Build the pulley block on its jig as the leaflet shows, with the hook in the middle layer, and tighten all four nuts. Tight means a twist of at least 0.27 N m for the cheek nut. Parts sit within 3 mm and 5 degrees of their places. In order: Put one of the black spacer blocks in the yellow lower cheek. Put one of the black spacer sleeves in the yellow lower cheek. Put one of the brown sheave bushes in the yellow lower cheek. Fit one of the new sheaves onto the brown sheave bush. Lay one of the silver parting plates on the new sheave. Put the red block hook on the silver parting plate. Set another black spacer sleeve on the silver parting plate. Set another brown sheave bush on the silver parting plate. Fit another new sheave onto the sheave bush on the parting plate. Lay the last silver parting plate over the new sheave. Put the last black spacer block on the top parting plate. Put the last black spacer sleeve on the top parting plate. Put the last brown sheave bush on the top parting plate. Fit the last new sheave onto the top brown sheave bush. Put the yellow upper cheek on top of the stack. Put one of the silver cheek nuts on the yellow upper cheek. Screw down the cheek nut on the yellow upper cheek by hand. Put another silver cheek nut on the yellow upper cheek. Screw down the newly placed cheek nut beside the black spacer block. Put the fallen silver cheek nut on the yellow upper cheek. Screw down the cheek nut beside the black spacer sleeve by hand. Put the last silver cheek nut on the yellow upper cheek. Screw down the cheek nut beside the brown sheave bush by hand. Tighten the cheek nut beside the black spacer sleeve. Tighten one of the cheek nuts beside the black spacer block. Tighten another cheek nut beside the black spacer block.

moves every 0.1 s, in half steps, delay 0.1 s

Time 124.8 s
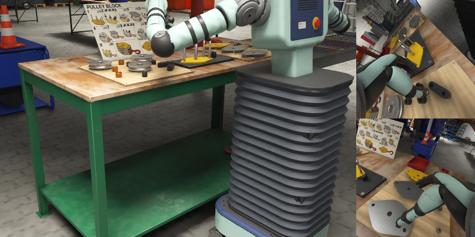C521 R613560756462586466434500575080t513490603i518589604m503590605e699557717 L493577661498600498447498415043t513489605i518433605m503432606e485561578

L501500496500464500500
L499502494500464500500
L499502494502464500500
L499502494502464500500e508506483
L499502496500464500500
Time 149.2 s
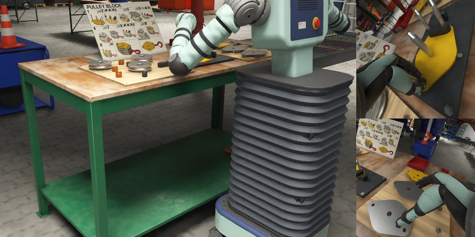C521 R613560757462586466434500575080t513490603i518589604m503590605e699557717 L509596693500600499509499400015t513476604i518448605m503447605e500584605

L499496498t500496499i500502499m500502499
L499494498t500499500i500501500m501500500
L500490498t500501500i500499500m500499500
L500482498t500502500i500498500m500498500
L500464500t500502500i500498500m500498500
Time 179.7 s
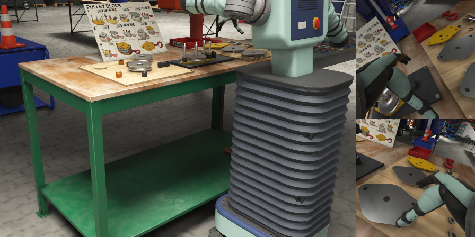C521 R614585757462586466434501575080t513490603i518589604m503590605e696573707 L569571725518597517573498432081t513529591i518393593m504392593e512530661

R500508498 L579528533505510495500
R501502496 L569546529505510497500
L554558523505508497500
L532558512505506497500
L512544503502504499500
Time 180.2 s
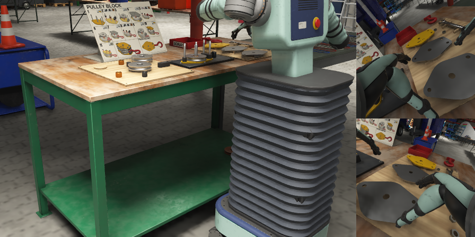C521 R615587757462586466434501575080t513490603i518589604m503590605e696574706 L589584733523596518567498426081t513529591i518393593m504392593e530541668

L500520498
hold
L499498498
hold
hold
Lt500497503i499503503m499511503
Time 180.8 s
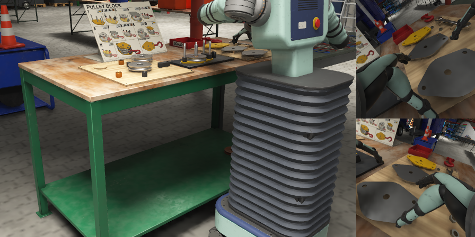C521 R614587757462586466434500575080t513490603i518589604m503590605e696574706 L589587733523596518566498425081t513529591i518393593m504392593e530543667

Lt500492507i497509507m499543502
Lt501486510i496515510m501564483
Lt501485509i496515508m502556471
Lt501489506m503531468
Lt500494503i499505502
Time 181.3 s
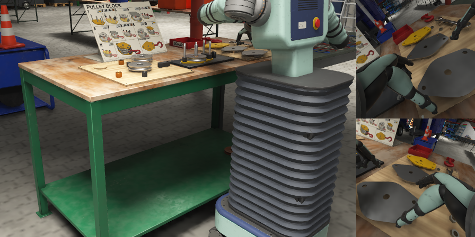C521 R614587757462586466434501575080t513490603i518589604m503590605e696574706 L589587733523596518566498425070t514515602i513408603m504457576e530543667

Lt499497501
Lm500501497
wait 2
Rm500497500
Ri498500500m500480498
Ri496500500m500457484
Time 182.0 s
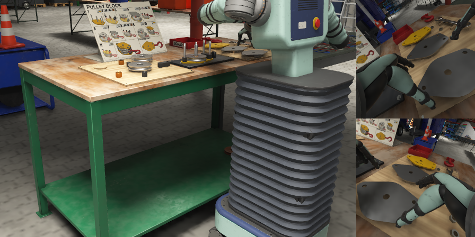C521 R614587757462586466434501575080t513490603i518589604m503589605e696574706 L589587733523596518566498425061t513510603i513411604m505463563e530543667

Ri496500500m501452463
Ri497500500m502469462
Rm502488475
hold
Rm500499495
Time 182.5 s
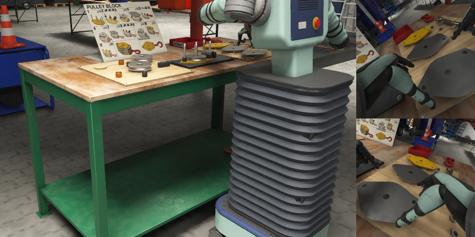C521 R614587757462586466434501575061t513490603i513589604m505537566e696574706 L589587733523596518566498425061t513510603i513411604m505463563e530543667

hold
hold
hold
hold
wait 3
R501512496 L499512498t500496501i500507502
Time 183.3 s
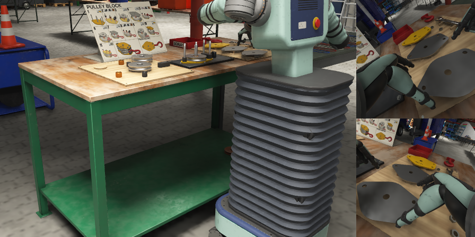C521 R614587757462586466434501575061t513489603i513589604m505537562e696574706 L589587733523596518566498425061t513510603i513411604m505463563e530543667

R501530496e489524487 L499528498t500494501i500509501
R499540496e484530482 L500538498i500508501
R499544496e486528480 L500542498t500494500i500503500e506510499
R501536496e489522485 L501536496t500493501i500506501m500500499e506498501
R500524498 L499524496t499500500i500499500e503496503
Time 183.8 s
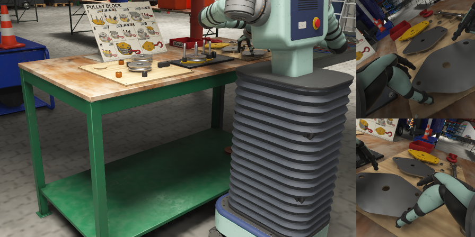C521 R615598757462586466434501575061t513489603i513589604m505537562e693581702 L589598734523596518566498425047t513502605i513420605m505463563e532546667

R500510498 L499510498t502501500i500499500e502496500
Lt500501500
Lm500500501
Lt499500500
R499496498t500502501i500498501 Lt499498500i500503500
Rt500508501i500492501 Lt499493500i500509500
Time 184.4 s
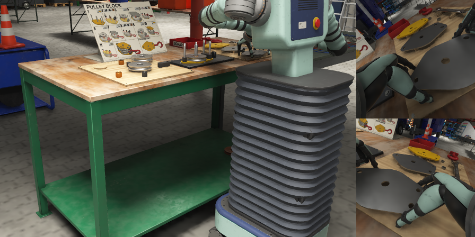C521 R615600757462586466434501575061t513489603i513589604m505537562e692581701 L589599734523596518566498425048t514502605i513420605m505463563e532545667

Rt500512501i500489501 Lt499489500i500512500
Rt500506501i500496501 Lt500489500i500512500
Rt500509503i500496501m500500499 Lt500490500i500505500
Rm500500498 Lt500491500i500505500
Rt500507503i500495502m500500497 Lt499499500m500500499
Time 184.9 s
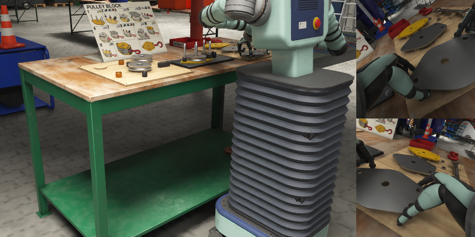C521 R615599757462586466434501575056t513493603i513586605m505537562e692581701 L589599733523596518566498425033t513492605i513431605m505463563e532545667

Rt500506502 Lt500492500i501513499m500500497
Lt500484498i501519497
Lt501481497i502519496m500500497
Lt501476496i502519496m500500497
L500498498502500500500t501482497
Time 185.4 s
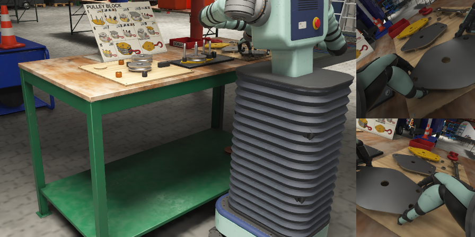C521 R614599757462586466434500575054t511494605i513585605m505537559e692581701 L589599733523596518566497425019t513485604i513445603m505463559e532545667

Lt501490499i500506500m500500497
Rt503506502i501494502m500500499 Lt502495500i500501501
Lt502498500i500499501m500500498
Lt502500500i500499500m500500498
Lt502501500i500499500m500500499
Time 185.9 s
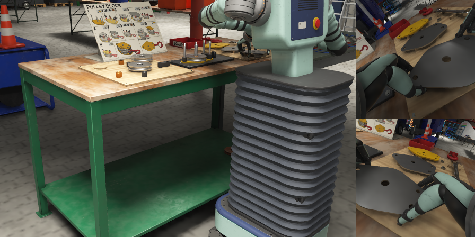C521 R615599757462586466434500575054t512494604i512585605m505537558e692581701 L589599733523596518566498425016t512482604i513444605m505463556e531545667

Lt502502501m500500501
Lt502503501m500500502
Li500499500m500500503
Lm500500503
Lt502503500
Lm500500502
hold
R499494496 L500496498m500500502e503486505
hold
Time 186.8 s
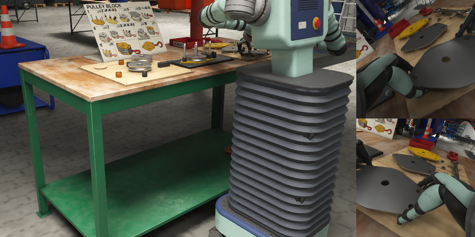C521 R615599757462586466434500575054t512494605i512585605m505537558e692581701 L589599733523596518566498425020t513485604i513441605m505463559e531545667

R499494496 L500494498
R499492496t501509502i500490502m500500499
Rt501511502i500489502 L499492498t501500500
R499490496t501512502i501488502m500500498 L499490496
R499488496t501513502i501488502 L501490496
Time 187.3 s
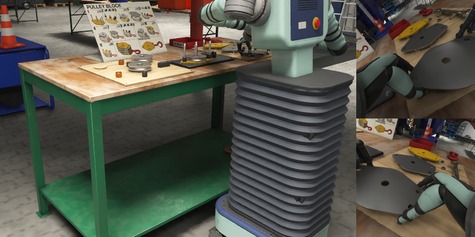C521 R615599757462586466434501575052t512495605i512583605m505537557e693581701 L589599734523596518566498425022t512487604i513441605m505463560e531543668

R499490498t502514502i502487502 L501490496
R499490498t502515502i501486502m500500499 L501490496
R499488498t502516502i501485502m500500499 L501488496
R499488496t502517502i501484502m500501498 L499488496
R499490496t502518502i501482502
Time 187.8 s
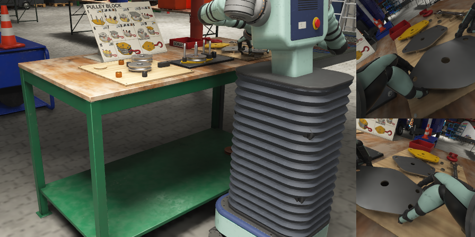C521 R614597757462586466434501575051t511496605i512582606m505537555e693580702 L589597733523596518566498425023t512487604i512440605m505463560e531542668

Rt503519502i501481502
Rt503520502i501480502m500500499
hold
R500492498 L500492498
R499480496 L500480498
R499464496 L499464498
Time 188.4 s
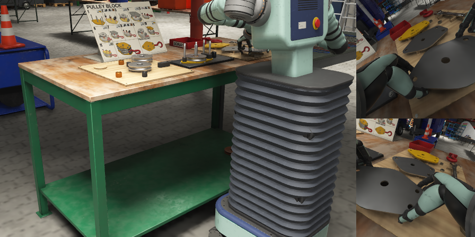C521 R614595757462586466434501575050t511496605i511582606m505538554e694579703 L589595733523596518566498425023t512487604i512440605m505463560e531541668

R496446493 L493448494
R488434491e505468530 L488434491
R471426483e500466537 L471428483
R453426473502500499500e491464545 L453430473500502498500
R437440463e483470547 L436444465
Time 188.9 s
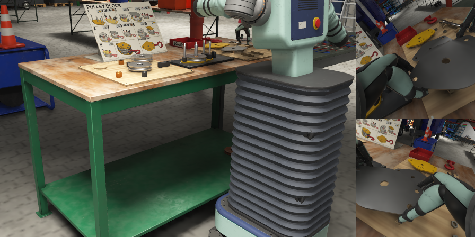C521 R610580755462586466434501575050t512497605i511581606m505538554e695572709 L584581731523595519566498425023t512488604i512440605m505463560e525534667

R428458456500502498500e473478547 L427458462500502498500
R422470455e462486549 L421470461
R418478454502502500500e452490548 L419480459500500498500
R418486454e442496546 L420490457500502498500
R421490453502500500500e432504544 L422496457
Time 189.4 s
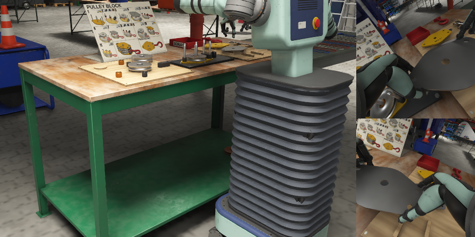C521 R589572744463588468436501577050t511497605i511581606m505538554e687565723 L563572721526595520565498424024t512488604i512440605m505463560e505529656

R421492453502500499500e423508541 L422498455500502500500
R418492454e415508538 L422498455
R416492454502502500500e408508532 L422498457500502498500
R417494452e403510527 L419498459
R419494452500502500500e399510518 L418496456500502498500
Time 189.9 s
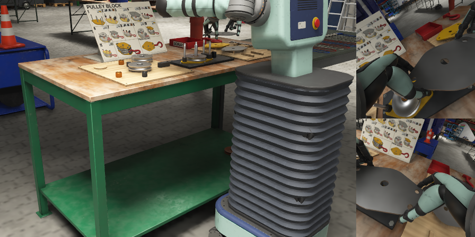C521 R567571733464589470437501577050t510497605i511581606m505538554e666566734 L540573710527594520564498423025t511488604i512439605m505463560e487531636

R418494454500502498500e397508511 L420496455
R418494454e397506503 L420496455500500498500
R421498453502500500500 L420496455500502498500
R430500457502500500500 L428500458
R441502464 L439506463
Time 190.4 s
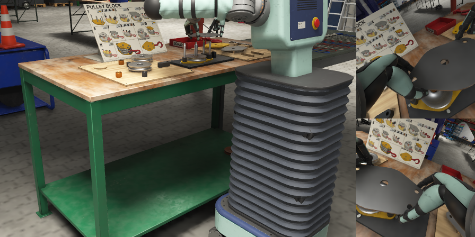C521 R544571721465589471438501578050t511497605i511581606m505538554e639567737 L518573699529593521563498422025t511488604i512439605m505463560e478531611

R459510474 L459512474502500500500
R475514484500500500500 L477514484
R490506491 L491508494
hold
R502496499t503520501i503481502m500500499
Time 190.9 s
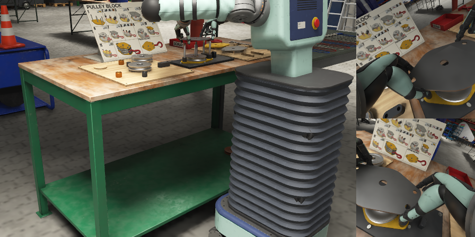C521 R536574716466590472438501578048t511498605i511580606m505538554e628569734 L509576694529593522563498422025t511489604i512439605m505463560e476532599

hold
hold
R504496499504500501500 L508500500502500499500
R506496501506500499500 L510504502505500497500
R508496502507498497500 L512504503507500497500
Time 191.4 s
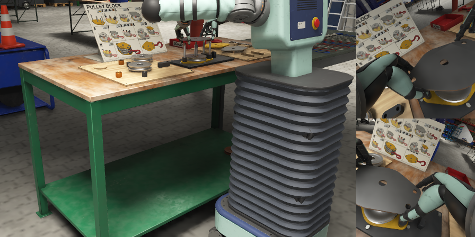C521 R536574717466590473438499578048t510499605i512581606m505538553e628569734 L509577694530593523563499422025t511489604i512439605m505463560e476532599

R508498502507498497500 L512504503506500499500e501508504
R504502499 L508506502
R502506499 L506508499
R502508499 L506508499500500498500
R502506499 L506506499
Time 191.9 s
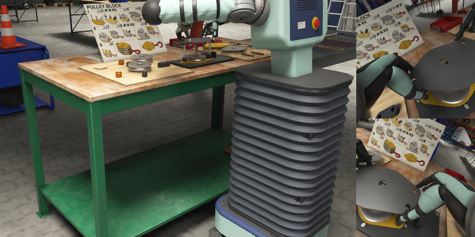C521 R537576718467591476438498578048t510499605i512581606m505538553e629569734 L510580695531592526563501422026t511489604i512439605m505463560e477535598

R503506497t505519501i501479501 L504508499
R501508496 L504508499
R501508496 L504508499
R502508499 L506508499
R502508499 L506508499
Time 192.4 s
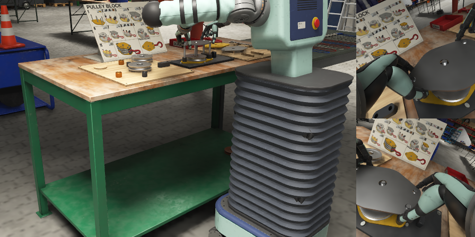C521 R537578717467591476437498578048t511498605i511580606m505538553e630571734 L510582695531592526563501422026t511489604i512439605m505463560e477537598

R502506499 L506508499
R502506499 L506508501
R502510499 L506510501
R502496499 L504496499
hold
